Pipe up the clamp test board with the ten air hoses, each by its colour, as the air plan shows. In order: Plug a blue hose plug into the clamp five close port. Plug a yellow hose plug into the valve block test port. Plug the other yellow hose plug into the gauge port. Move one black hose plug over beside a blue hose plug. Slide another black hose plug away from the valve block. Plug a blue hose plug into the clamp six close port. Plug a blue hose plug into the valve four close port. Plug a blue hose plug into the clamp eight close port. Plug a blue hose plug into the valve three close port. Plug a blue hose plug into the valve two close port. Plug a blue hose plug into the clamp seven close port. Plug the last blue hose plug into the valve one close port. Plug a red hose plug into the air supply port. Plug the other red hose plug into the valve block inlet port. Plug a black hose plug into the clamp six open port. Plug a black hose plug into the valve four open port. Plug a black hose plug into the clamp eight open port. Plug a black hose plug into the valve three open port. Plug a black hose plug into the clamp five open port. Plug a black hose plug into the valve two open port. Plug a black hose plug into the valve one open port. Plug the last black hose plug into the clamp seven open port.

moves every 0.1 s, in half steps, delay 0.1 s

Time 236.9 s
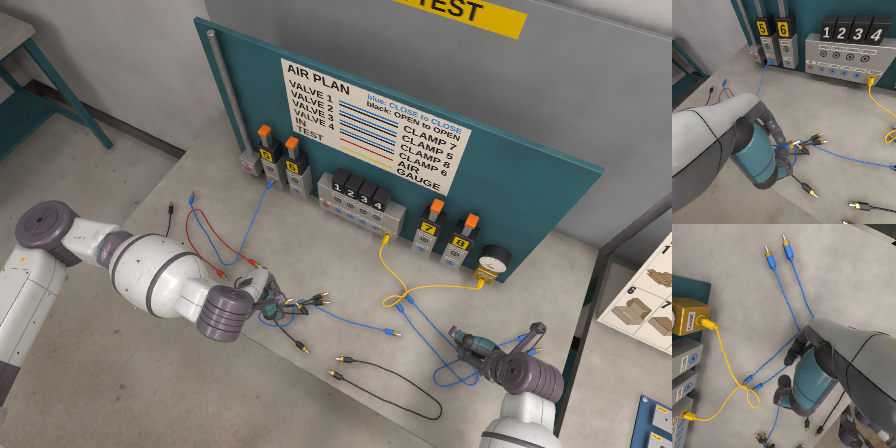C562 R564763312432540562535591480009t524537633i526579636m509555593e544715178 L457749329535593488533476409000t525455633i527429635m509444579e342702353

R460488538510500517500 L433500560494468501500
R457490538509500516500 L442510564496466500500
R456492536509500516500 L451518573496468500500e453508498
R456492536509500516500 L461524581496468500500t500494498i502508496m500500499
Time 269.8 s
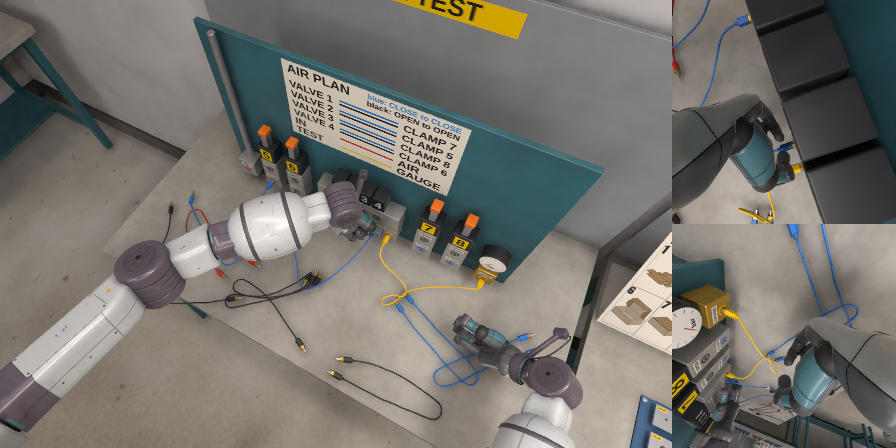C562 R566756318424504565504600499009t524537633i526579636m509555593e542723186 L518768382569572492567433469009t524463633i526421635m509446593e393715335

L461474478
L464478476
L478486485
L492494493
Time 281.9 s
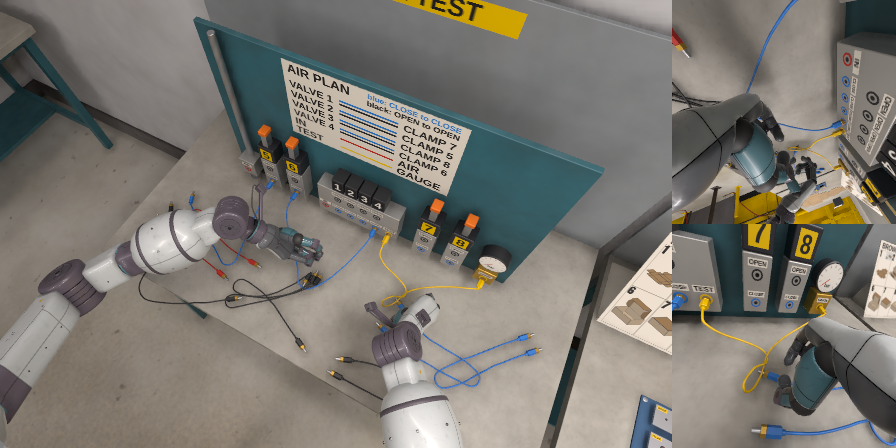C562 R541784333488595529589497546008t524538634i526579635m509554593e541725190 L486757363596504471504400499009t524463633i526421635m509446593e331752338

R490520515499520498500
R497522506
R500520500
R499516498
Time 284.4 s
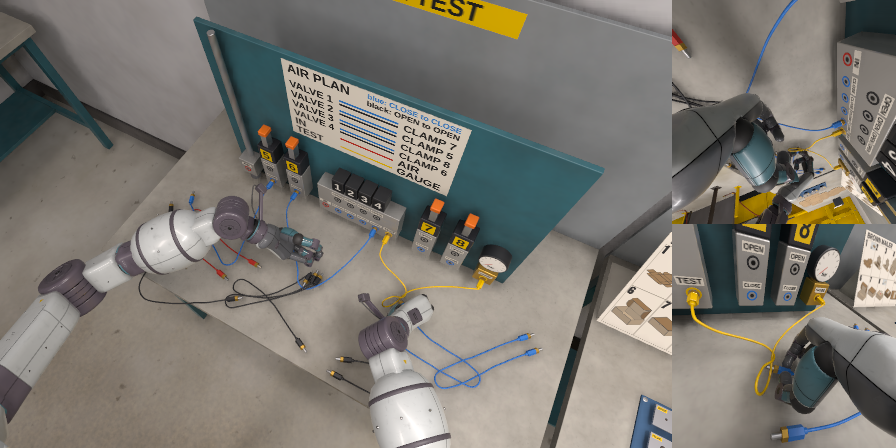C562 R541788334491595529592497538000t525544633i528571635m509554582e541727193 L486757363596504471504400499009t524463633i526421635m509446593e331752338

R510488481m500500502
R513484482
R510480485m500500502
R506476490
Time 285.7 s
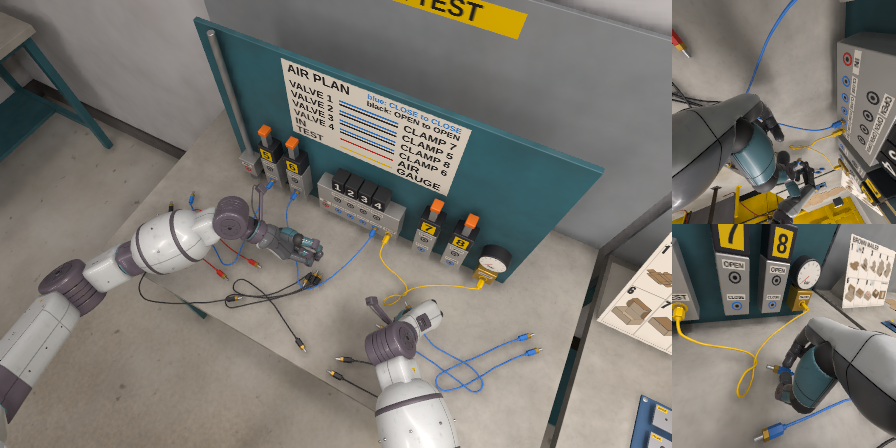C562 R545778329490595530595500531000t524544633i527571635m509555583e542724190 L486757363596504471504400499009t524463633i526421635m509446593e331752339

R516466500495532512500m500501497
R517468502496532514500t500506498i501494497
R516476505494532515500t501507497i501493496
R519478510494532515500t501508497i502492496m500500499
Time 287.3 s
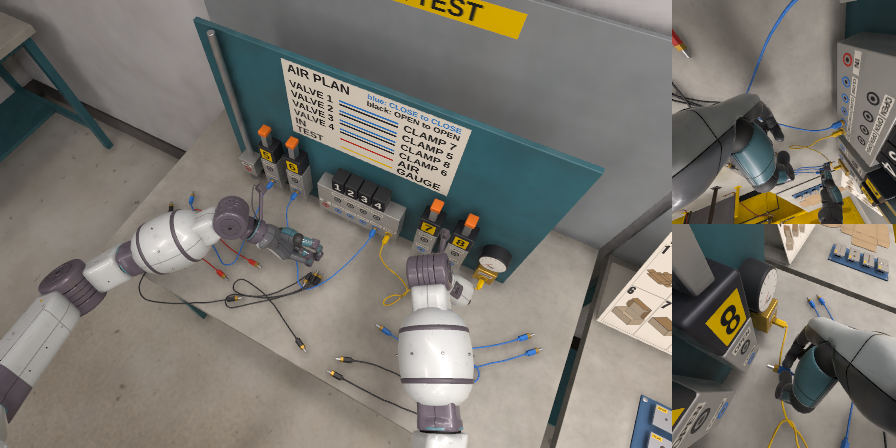C562 R564771348484590541583534457000t525545633i527571636m509556579e534724223 L486757363596504471504400499009t524463633i526421635m509446593e331752339

R502500499502500499500t500505498i501493496
Rt500503499i501495497
R503500501500500500500
R504502507495502503500
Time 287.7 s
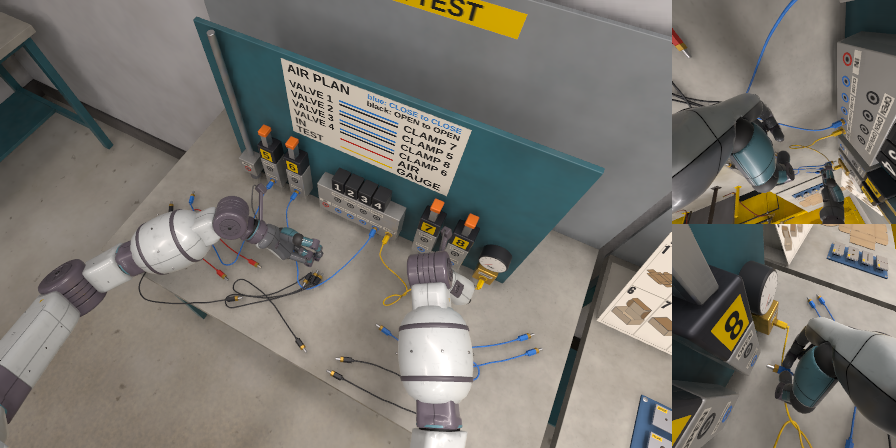C562 R564771348485589542584534457000t525544633i527571636m509556579e534724223 L486757363596504471504400499009t524463633i526421635m509446593e331752339

R505502513490506506500
R503504519487508505500
R503504517487506505500
R504502516490504503500
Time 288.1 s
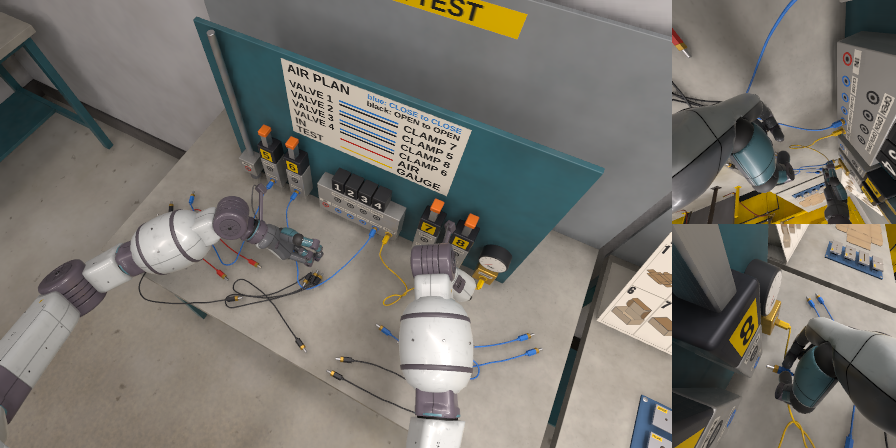C562 R565772350483592536581534451000t525544633i527571636m509556579e531722232 L486757363596504471504400499009t524463633i526421635m509446593e331752338

R507500512
R508500510
R508498507
R504498507
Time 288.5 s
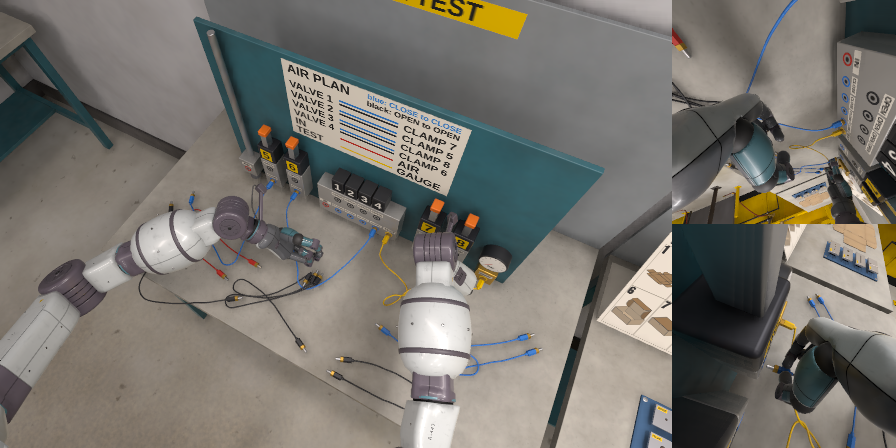C562 R566772352483593534580533449000t525544633i527571636m509556579e529721236 L486757363596504471504400499009t524463633i526421635m509446593e331752339

R502500508
R502500508
R504500507
hold
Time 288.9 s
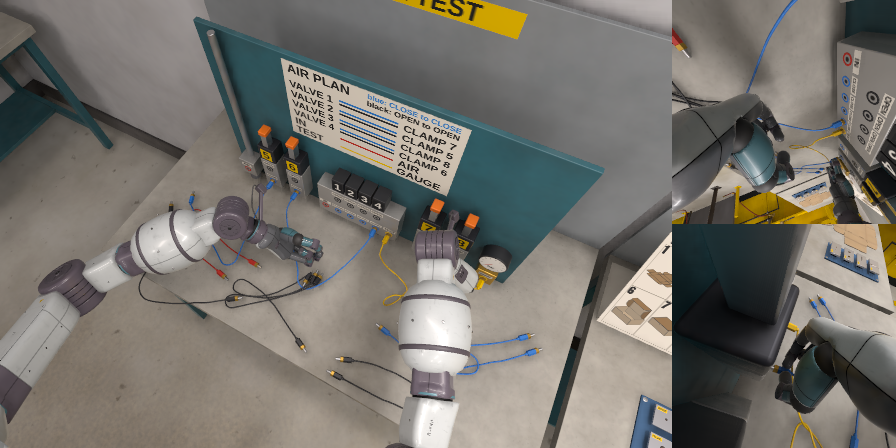C562 R567772354483593534580533449000t524544633i527571636m509556579e529721237 L486757363596504471504400499009t524463633i526421635m509446593e331752339

hold
Rt500505498i501494496
Rt500504499i501495497
Rt501506498i502493496
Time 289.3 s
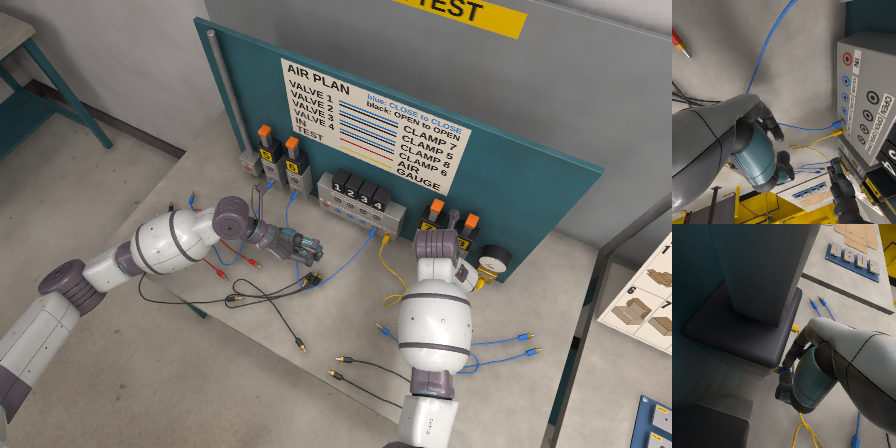C562 R567772354483593534580533449000t524544633i527571636m509556579e528721238 L486757363596504471504400499009t524463633i526421635m509446593e331752339

R501500502503500498500t501507497i502491495
R500500504505502497500
R503500505505502497500t501509495i501489493
R506500506505502497500t502511494i502487492
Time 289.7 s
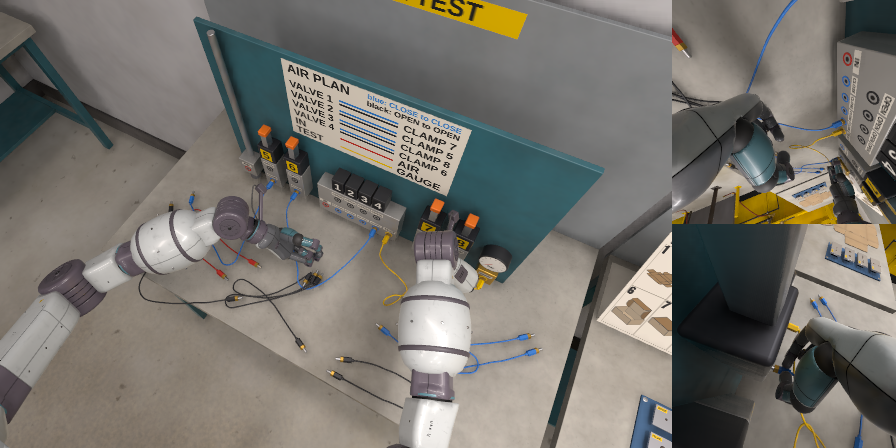C562 R567772355484592536580533450000t524544633i527571636m509556579e529722236 L486757363596504471504400499009t524463633i526421635m509446593e331752338

R507500508t502513494i503486491
R509500511t503515493i503484490
R508500514t504517492i504483489
R509500516t504518491i502482488
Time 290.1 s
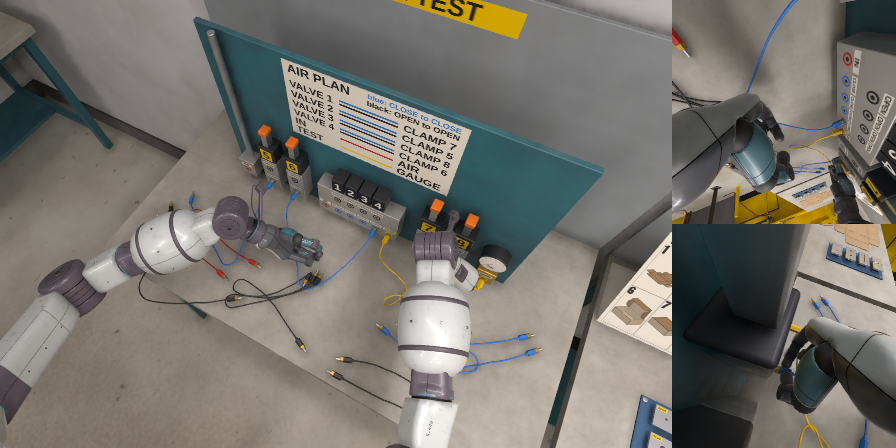C562 R568772356485591538580533450000t521545633i531570636m509556579e528722237 L486757363596504471504400499009t524463633i526421635m509446593e331752339

R508498518i500482488
R507500517t507517491
R508500514e495488512
hold
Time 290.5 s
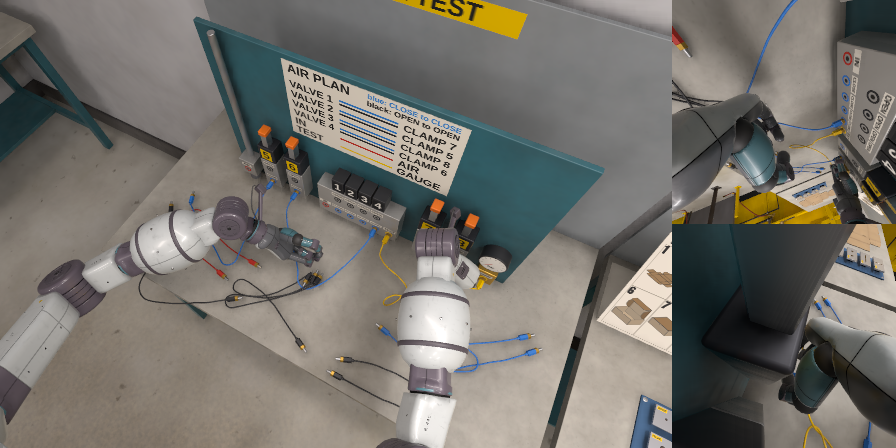C562 R569772358485591538580533450000t520545633i528570636m509556579e527721239 L486757363596504471504400499009t524463633i526421635m509446593e331752338

hold
R505500509
hold
R506500510
R507502512
hold
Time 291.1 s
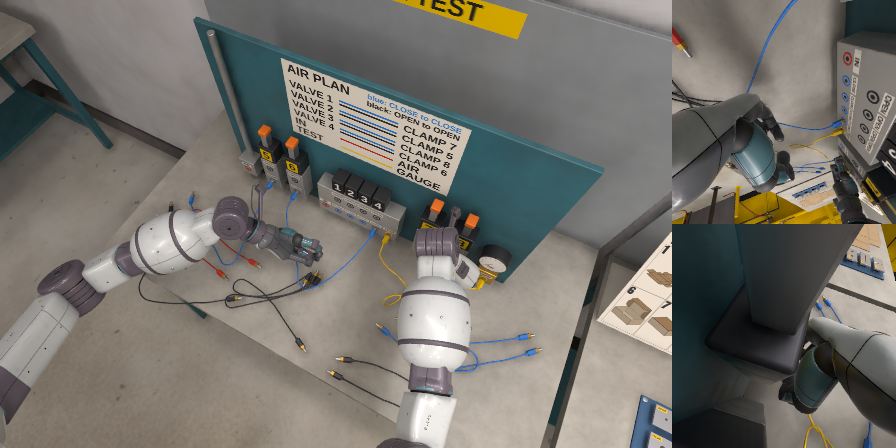C562 R569772358485591538580533450000t520545633i528570636m509556579e527720240 L486756363596504471504400498009t524463633i526421635m509446593e331752338

hold
hold
R505502509
R503502505
R501502502500500500500
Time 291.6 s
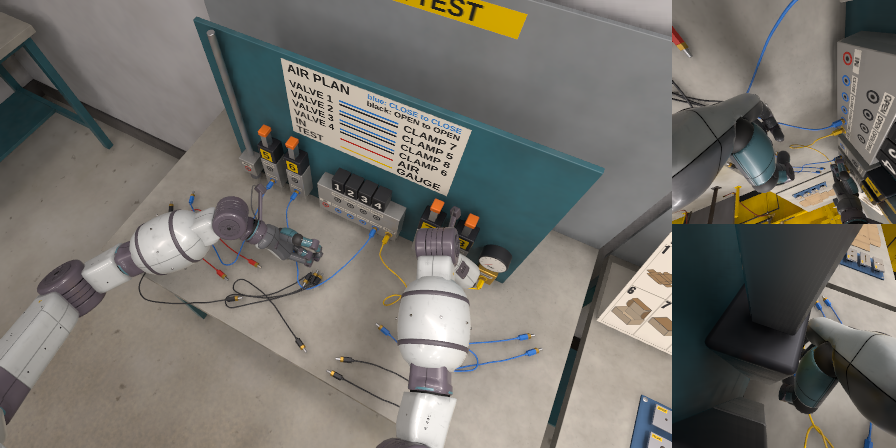C562 R569772358486591538580533450000t520545633i528570636m509556579e528721239 L486756363596504471504400498009t524463633i526421635m509446593e331752338

R499502498
hold
hold
Rt505516492i502484490
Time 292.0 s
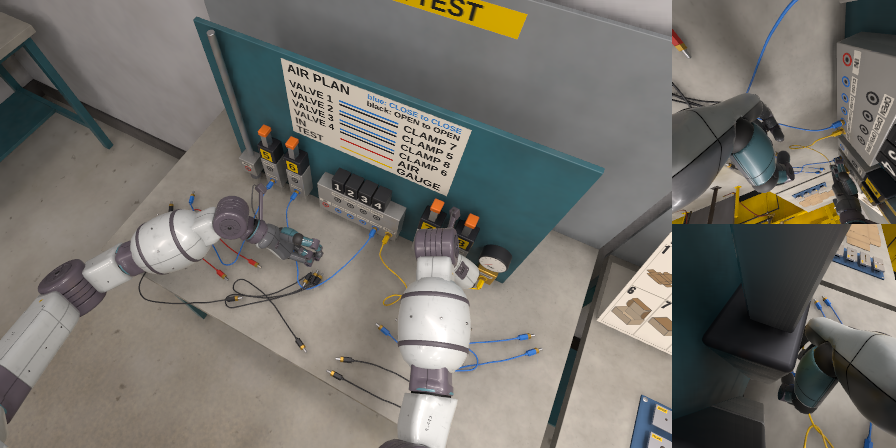C562 R569772358486591538580533450000t521545633i528570636m509556579e528721239 L486757363596504471504400499009t524463633i526421635m509446593e331752338

Rt505515492i502485490
Rt504510495i501490494
Rt501503498i500496498
Rt501500500i501500500
R500502500t500499500i500501500
hold
Rt500499500i500502500
Rt500497500i500504500
Rt501492501i499509500m500499504
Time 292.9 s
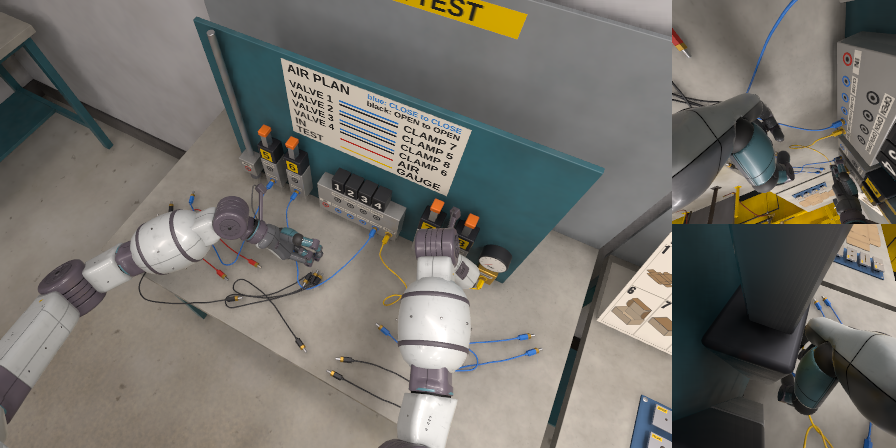C562 R569772357486591538580533450001t520543632i528572636m509556579e528721239 L486757363596504471504400499009t524463633i526421635m509446593e331752338

Rt503492501i498506499m500500507
Rt503496501m500500507
Rt502501500i499500500m500500508
Rm500500507
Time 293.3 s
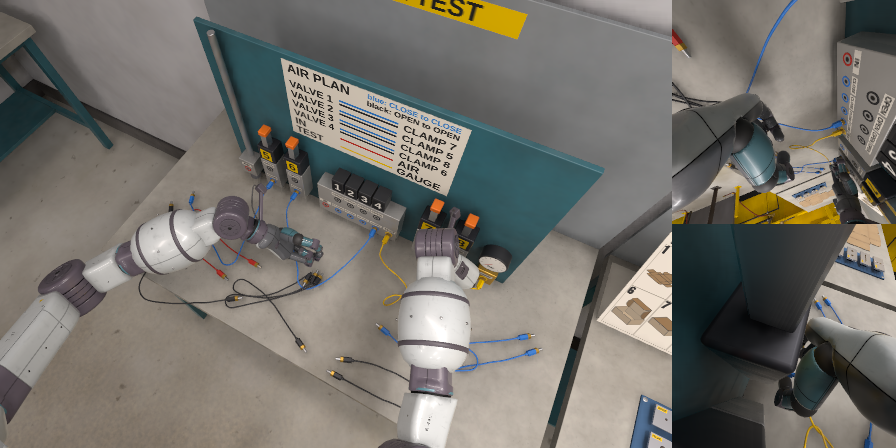C562 R569772357486591538580533450011t523536634i526579635m509555586e528721239 L486757363596504471504400499009t524463633i526421635m509446593e331752338

Rm500499506
hold
hold
R502490495
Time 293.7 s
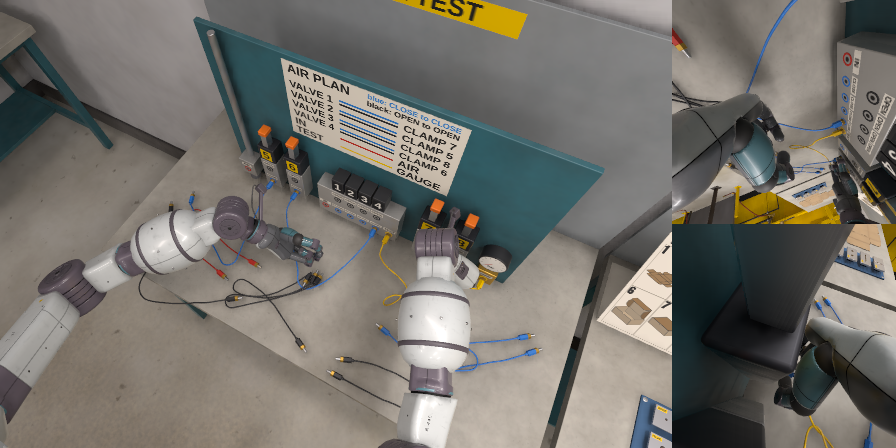C562 R569772357486591538580533450008t523538633i526579636m509554593e528721239 L486757363596504471504400499009t524463633i526421635m509446593e331752338

R501478486
R502468474
R496466463
R491466459
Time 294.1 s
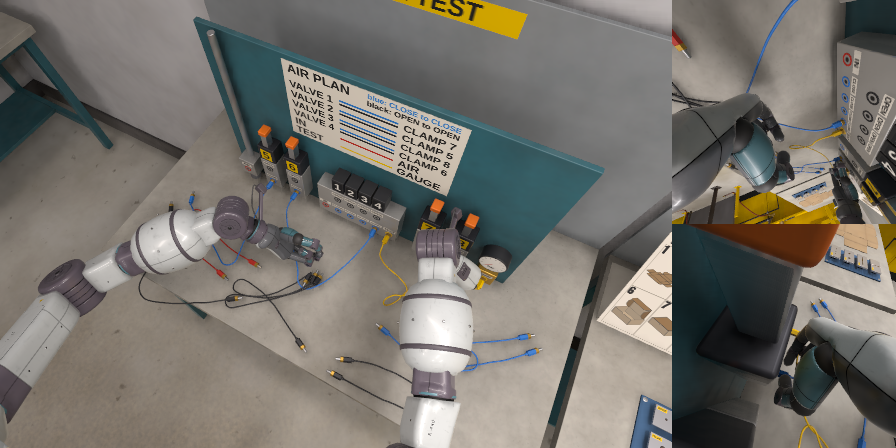C562 R569767354486591538580533450008t524538633i526579636m509554593e531720234 L486757363596504471504400499009t524463633i526421635m509446593e331752338

R489470460
R491480475
hold
hold
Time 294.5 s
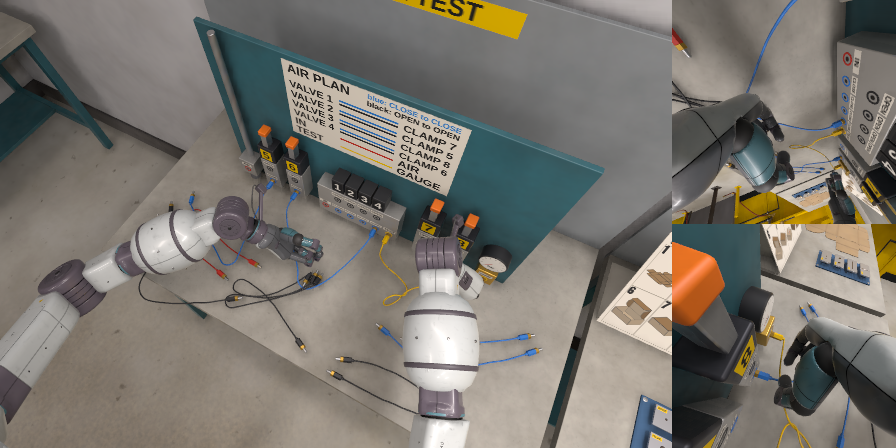C562 R567762347486591538580533450008t524538633i526579636m509554593e533719228 L486757363596504471504400499009t524463633i526421635m509446593e331752338

hold
R493500488499492498500e510496481 L488500507
R485500474500484496500 L476500514
R479500462500476491500 L461500520e466494501
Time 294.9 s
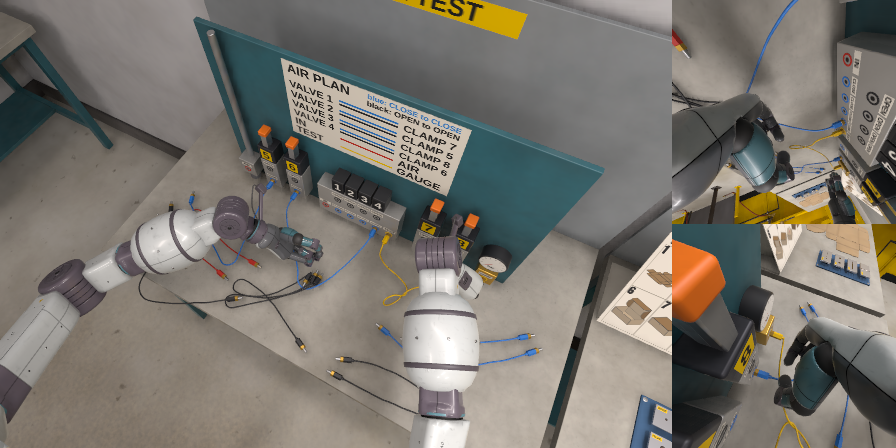C562 R566763346485592537582532452008t524538633i526579636m509554593e535719224 L484757364596504472504400499009t524463633i526421635m509446593e329752339

R471500456500470488500 L455498523
R469502456499468489500 L450500530
R469508456499466489500 L452504529499502498500
R470504459499466489500 L452502529
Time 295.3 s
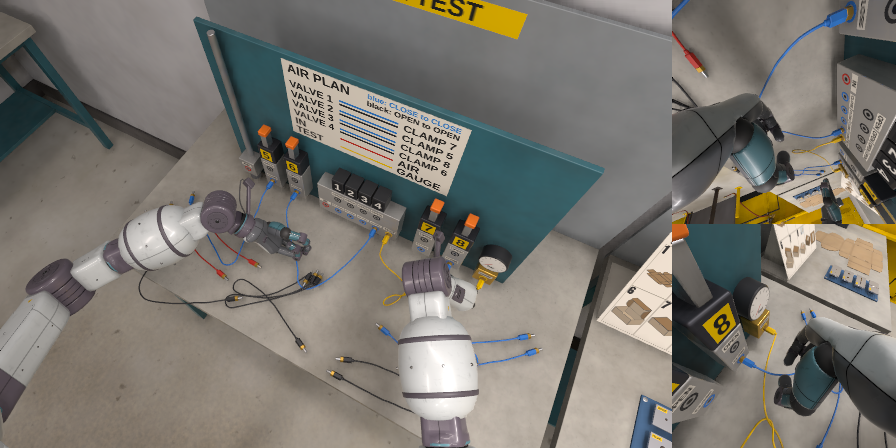C562 R560763337486593534592525470008t524538633i526579636m509554593e539720211 L475757369596504471504400499009t524463633i526421635m509446593e321751338

R470506459499466489500 L449502528
R471504464499468489500e514490442 L449496528
R472504465500468491500 L448496526
R473504467502466492500 L448498526e461488499
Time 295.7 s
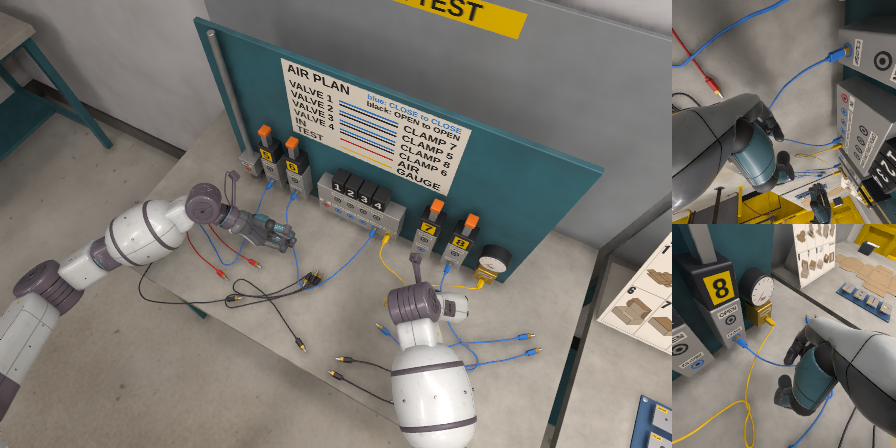C562 R554764329487595530598516492008t524538633i526579636m509554593e542719199 L465757375596503471503400499009t524463633i526421635m509446593e314750337

R473508467503466494500 L448498526
R472512470503466494500 L451500527
R471514473504466495500 L451500527
R469520476504466495500 L450502530
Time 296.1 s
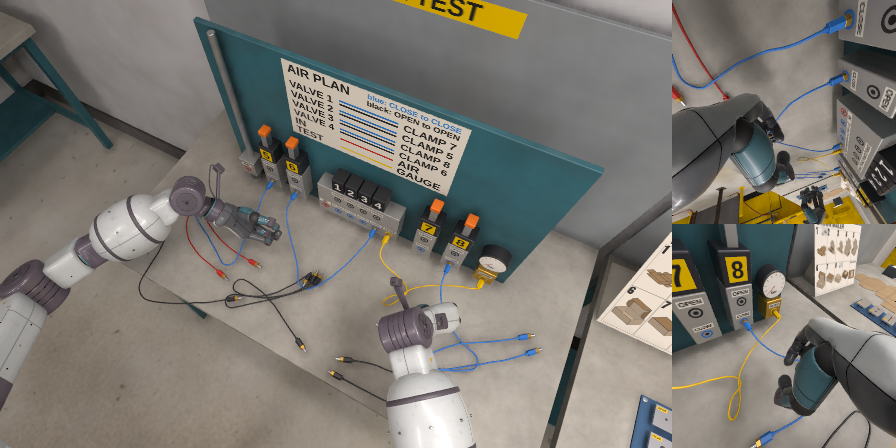C562 R548765323485595528598510516008t524538633i526579636m509554593e543718187 L455756380596503471503400499009t524463633i526421635m509446593e306748337

R466526480504466495500 L451500532502500499500
R463530484503466494500 L452498529
R465534483503468494500 L449500528
R465534483506468494500e500496459 L451502527
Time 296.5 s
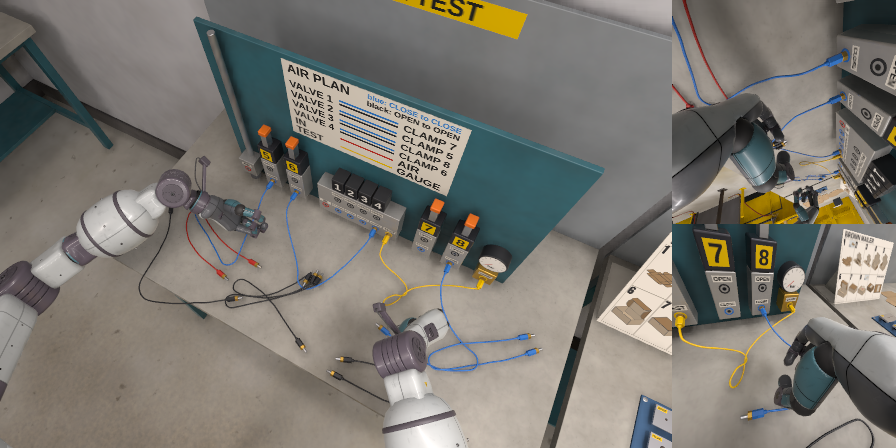C562 R541771319483595526592505540008t524538633i526579636m509554593e543719178 L445756386596503471503400498009t524463633i526421635m509446593e300747336

R465532483506468494500 L453502526
R467528486504468495500 L458500523e476488497
R472524490503472496500 L463498520
R479522496503480498500 L471498518
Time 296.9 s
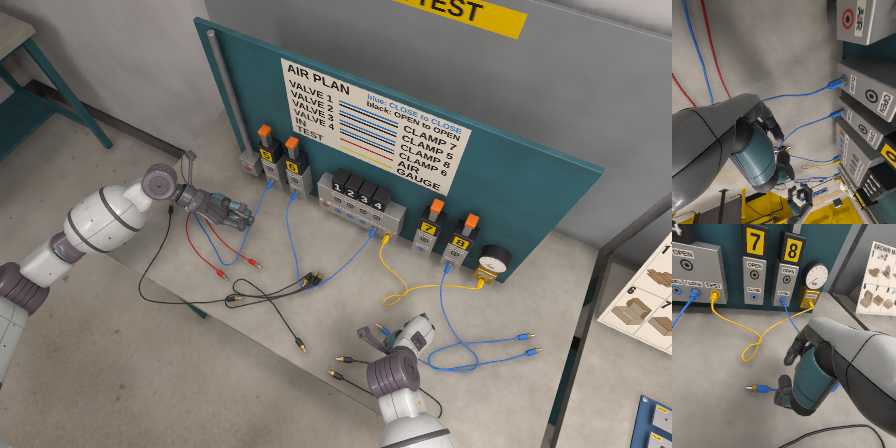C562 R534777316482595525581500559008t524538633i526579636m509554593e543718171 L435756391596503471503400498009t524463633i526421635m509446593e295745335

R486518499502486499500 L479502512
L490500506
R500502500
hold
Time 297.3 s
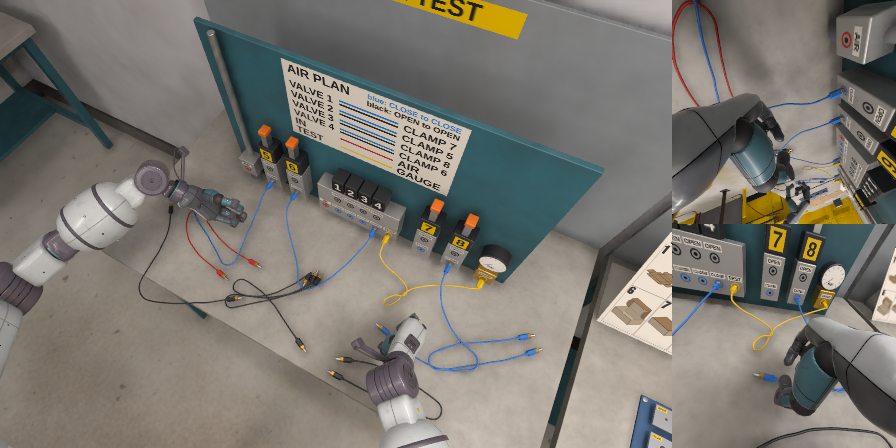C562 R532780315481595524575499566008t524538633i526579636m509554593e543719170 L431756394596503471503400498009t524463633i526421635m509446593e294745334

hold
R494510510502500499500
R487522518502498499500
R483530523
